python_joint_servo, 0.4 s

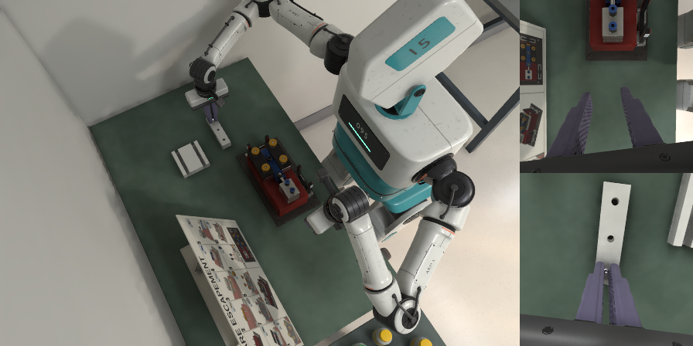R joints 89 77 -98 105 87 -82 -61, 409 -419 856, 0 0 -100, 100 -3 0, 8. L joints 70 34 -40 128 -83 115 -172, 334 106 1034, 4 -27 -96, -99 -15 0, 40. Torso joints 339. Base. Camera 632 372 2118, -19 -38 -91, -88 48 -1
right.servo_j([1.558, 1.351, -1.711, 1.835, 1.524, -1.425, -1.057])
right.gripper.move(0.008)
left.servo_j([1.213, 0.585, -0.692, 2.230, -1.441, 2.004, -3.010])
left.gripper.move(0.040)
torso.move(0.339)
base.move(0.000, 0.000, 0.000)

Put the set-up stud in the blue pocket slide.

right.servo_j([1.572, 1.355, -1.697, 1.839, 1.534, -1.451, -1.057])
right.gripper.move(0.007)
